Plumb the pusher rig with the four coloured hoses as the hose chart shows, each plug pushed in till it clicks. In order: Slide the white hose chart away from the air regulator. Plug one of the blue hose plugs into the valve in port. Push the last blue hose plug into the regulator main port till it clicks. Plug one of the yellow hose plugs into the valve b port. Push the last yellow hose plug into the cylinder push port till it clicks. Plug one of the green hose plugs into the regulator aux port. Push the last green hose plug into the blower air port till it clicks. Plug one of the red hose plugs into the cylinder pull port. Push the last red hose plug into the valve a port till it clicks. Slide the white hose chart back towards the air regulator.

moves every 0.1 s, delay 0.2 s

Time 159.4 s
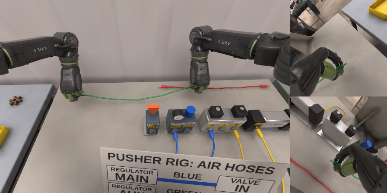C553 R560619358503597525515524404009t515534624i524558625m506558625r490543556l478542551e588545308 L424618347493598517501483599010t515466624i524441625m506441625r490458556l478458551e402545299

R498446494505495497500 L505447496507506503500
R499447490505496497500 L506448493507507504500e499468490
R500449485506496497500e506466486 L508449489506507503500e501464488
R502452479506495497500e507463482 L510451486506507503500e500467487
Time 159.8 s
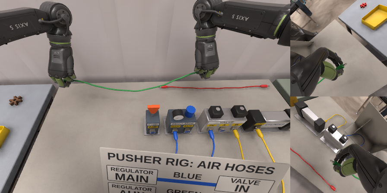C553 R559592356506594534524532408009t515534624i524558625m506558625r490543556l478542551e591531303 L427592346489595530514472595010t515466624i524441625m506441625r490458556l478458551e399532294

R503453473506495497500e511467478 L512453482507507503500e500467484
R503455470505495497500e511467475 L513455479507507503500e501470482
R504455468505495498500e511470473 L513455478507508502500e502469480
R504456469505495498500e510472472 L512456479507507502500e503469479
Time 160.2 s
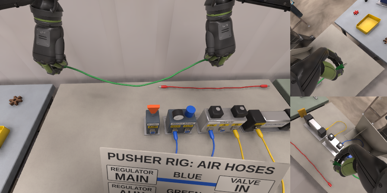C553 R559571346507590544533539414009t515534624i524558625m506558625r490543556l478542551e596516293 L431571339489591541526463589010t515466624i524441625m506441625r490458556l478458551e398517286

R503463473505496498500e506475474 L511462481506506502500e503477483
R503470478504497498500e504481479 L509469484504505502500e504481486
R502479485502498499500e502488486 L506479490503504501500e505484488
R501486491501498499500e500491490 L504486494e504488491
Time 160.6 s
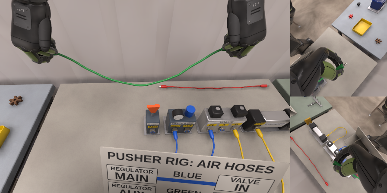C553 R560556336506586551538545419009t515534624i524558625m506558625r490543556l478542551e600505282 L436556332491586550535456583010t515466624i524441625m506441625r490458556l478458551e399506278

R500494495 L502493497501501500500
R499497498500500500500
R500499499
hold
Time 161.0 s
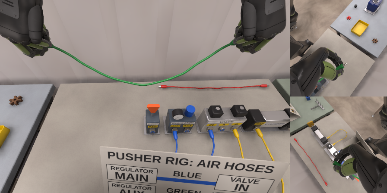C553 R561551333506585552541545421009t515534624i524558625m506558625r490543556l478542551e600502279 L437551330492585552537454581010t515466624i524441625m506441625r490458556l478458551e400503276

hold
B499500500
B492495500
B479488501
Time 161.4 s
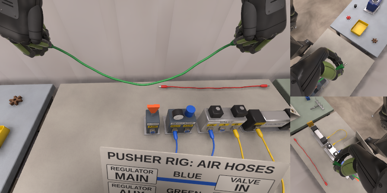C553 R561551333506585552541545421009t515534624i524558625m506558625r490543556l478542551e600503279 L437551330492585552537454581010t515466624i524441625m506441625r490458556l478458551e400503275

B466481502
B459478502
B459478501
B467482501
